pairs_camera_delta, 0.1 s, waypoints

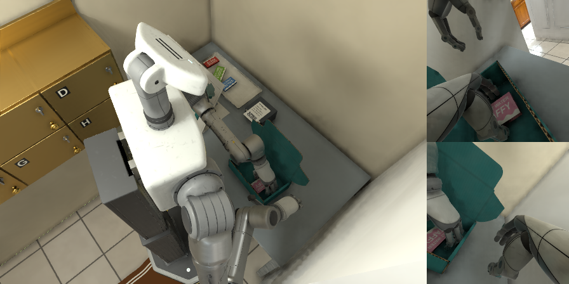R 280 261 1209, 14 39 91, 86 -51 9, 47, tips 13 19 134, 24 83 135, 6 83 135, -11 83 131. L 220 193 1394, 3 45 89, -59 -71 38, 72, tips 12 -9 134, 24 -98 135, 6 -96 134, -11 -93 131. Base. Camera 2146, -2 -46 -89

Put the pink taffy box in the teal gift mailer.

R: position x=+0 y=-1 z=+0 rotation rx=+0.0 ry=-0.3 rz=+0.1 grip=-1 thumb thumb_x=+0 thumb_y=-1 thumb_z=+0 index index_x=+0 index_y=+0 index_z=+0 ring ring_x=+0 ring_y=+0 ring_z=+0 | L: position x=+0 y=+0 z=+0 rotation rx=+0.1 ry=-0.1 rz=+0.0 grip=-22 thumb thumb_x=+1 thumb_y=-17 thumb_z=-1 index index_x=+0 index_y=+13 index_z=+1 middle middle_x=+0 middle_y=+6 middle_z=+1 ring ring_x=+0 ring_y=+0 ring_z=+0 | base forward=+1 left=+0 turn_left=+0.0
